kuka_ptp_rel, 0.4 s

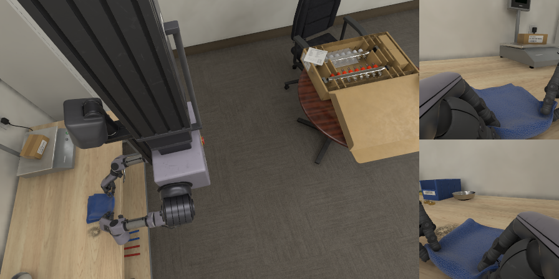R joints 8 -6 79 48 -46 -20, 539 -68 34, 10 65 -75, 97 11 22, 0, tips 8 39 124, 21 50 125, 5 45 63, -12 43 56, -28 40 51. L joints 10 -8 77 46 -46 -22, 542 46 35, 8 -65 -75, -96 14 -22, 0, tips 13 -36 127, 21 -54 127, 5 -44 66, -12 -42 58, -28 -39 53. Torso joints 658. Base. Camera -109 386 1386, -1 -45 -89, -98 20 -9

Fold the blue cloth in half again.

R: PTP_REL {A1 -2.18, A2 0.02, A3 1.73, A4 0.44, A5 0.13, A6 -0.66}
L: PTP_REL {A1 -2.27, A2 -0.12, A3 2.01, A4 0.16, A5 -0.04, A6 -0.50}
L: SET_ring({ring_x 0.1, ring_y 0.1, ring_z 1.0})
L: SET_little({little_x 0.0, little_y 0.8, little_z 1.0})
